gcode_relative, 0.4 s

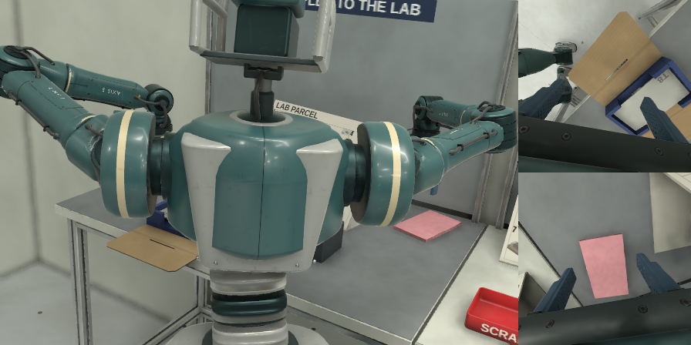R 520 -455 143, -1 1 -100, 73 68 0, 88. L 372 211 168, 0 0 -100, 100 -9 0, 110. Base. Camera -859 53 665, 94 -6 -34, -4 -100 6

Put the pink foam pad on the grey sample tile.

T1 G91 G1 X36.4 Y-57.0 Z-30.0 A-0.2 B0.3 C-2.8 S109.7
